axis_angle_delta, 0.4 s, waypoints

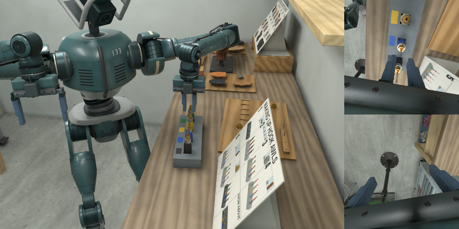R 428 -217 1115, 14 0 -99, 26 97 4, 110. L 333 270 1006, 0 0 -100, 50 87 0, 23. Base. Camera 1310 -141 1565, -83 29 -48, 34 94 -2

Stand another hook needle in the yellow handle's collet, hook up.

right position: 0.0 0.0 0.0
left position: 2.3 13.2 -0.9; gripper: 2.0
base: 0.0 0.0 0.0
